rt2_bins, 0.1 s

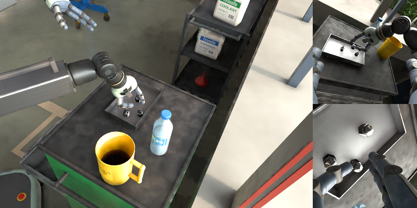R 828 -23 1031, 47 11 -88, 85 20 48, 25, tips 0 -28 144, 12 14 156, -12 14 156. L 663 201 1226, 51 -77 -37, -64 -63 43, 126, tips 0 75 145, 12 -74 147, -12 -74 147. Camera 654 -607 1720, 27 60 -75, 95 -29 10

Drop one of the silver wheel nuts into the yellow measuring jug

0 129 126 127 118 126 138 204 128 128 128 128 128 128 128 128 128 128 128 128 128 128 128 0 128 128 128 128 128 128 128 128 128
